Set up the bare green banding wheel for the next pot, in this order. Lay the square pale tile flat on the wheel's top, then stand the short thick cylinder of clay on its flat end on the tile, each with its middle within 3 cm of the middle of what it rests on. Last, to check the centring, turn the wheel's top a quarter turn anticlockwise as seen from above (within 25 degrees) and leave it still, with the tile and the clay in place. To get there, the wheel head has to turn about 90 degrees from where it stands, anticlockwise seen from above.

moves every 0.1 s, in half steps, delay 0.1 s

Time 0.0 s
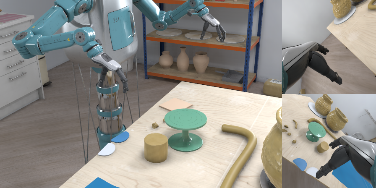C524 R463643583500600500587500451096t515488623i521606624m504606625e375607618 L588647747500600500413500549096t515512623i521394624m504394625e521633803

hold
Rt500498499i500502499
Rt500492497i500509496m500505498
Rt498485492i500516491m500514492
Rt499481488i500521486m500516489
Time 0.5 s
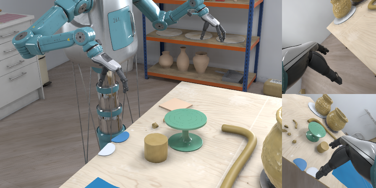C524 R463643583500600500587500451096t515483621i521609623m504609624e375607618 L588647747500600500413500549096t515512623i521394624m504394625e521633803

Rt502483487i500518485m500515488
Rt503490490m500512490
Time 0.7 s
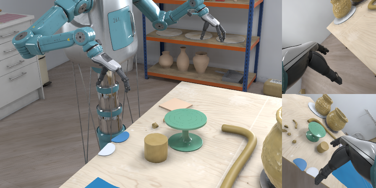C524 R463643583500600500587500451096t514473616i521619618m504618618e375607618 L588647747500600500413500549096t515512623i521394624m504394625e521633803

Rt502495495
Rt498499498
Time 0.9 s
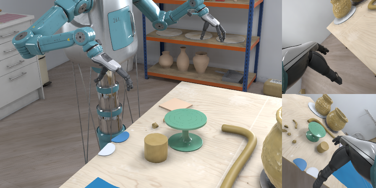C524 R463643583500600500587500451096t516465609i521628609m504626612e375607618 L588647747500600500413500549096t515512623i521394624m504394625e521633803

Rt498500499m500500501
R507504508t499505504i500495504m500495504
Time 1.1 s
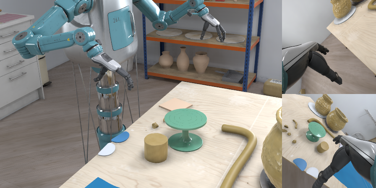C524 R463643583500600500587500451096t516464607i521629607m504630609e375607618 L588647747500600500413500549096t515512623i521394624m504394625e521633803

R519512521500502500500m500495504
R535524540500504500500m500494504
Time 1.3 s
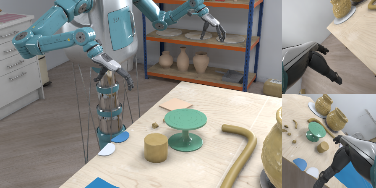C524 R464643584500600500587500451096t515465607i521628608m504628610e375607618 L588647747500600500413500549096t515512623i521394624m504394625e521633803

R550532560500506500500t500503503i500497503m500496504
R559538572500508500500i500497503m500497503
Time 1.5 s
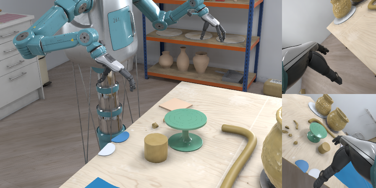C524 R467646588500600500586500449096t515468610i521625611m504624613e376607617 L588647747500600500413500549096t515512623i521394624m504394625e521633803

R562542575500508500500t500503502i500497503e552532485
R563544577499508498500i500501500e563564502
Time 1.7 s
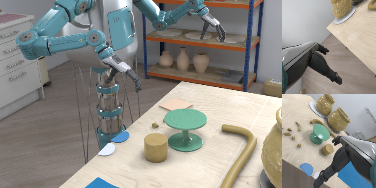C524 R474650596499600500585501447096t515470612i521623612m504622615e381608614 L588647747500600500413500549096t515512623i521394624m504394625e521633803

R566546578501508497500t500506503i500495502m500496501e572584520
R566544580502508499500t500500501i500499501m501500500
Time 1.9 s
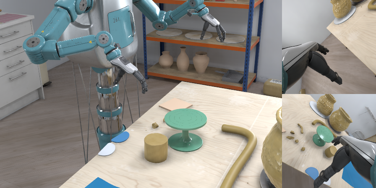C524 R480655603499600499583500444096t515471613i521622614m504622616e387614614 L588647747500600500413500549096t515512623i521394624m504394625e521633803

R566544578500506500500t500501501i500496502m500498500
R564544578500506500500t500510505i500491504m500495501
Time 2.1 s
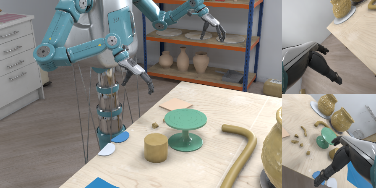C524 R490660614500600500581500441096t515473615i521620615m504620616e401628619 L588647747500600500413500549096t515512623i521394624m504394625e521633803

R564544578500508500500t500499500i500501500m500501500
R566542578500508500500t500497498
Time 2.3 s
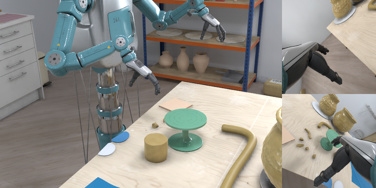C524 R495664620500600500580500439096t515475616i521617616m504618616e405632622 L588647747500600500413500549096t515512623i521394624m504394625e521633803

R566542578500506500500m500504499
R564544578499508498500
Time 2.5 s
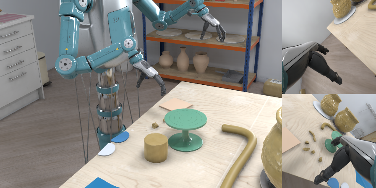C524 R502669629499600500578500437096t515475616i521619616m504620617e414638628 L588647747500600500413500549096t515512623i521394624m504394625e521633803

R564544578499508498500
R563546577500508500500
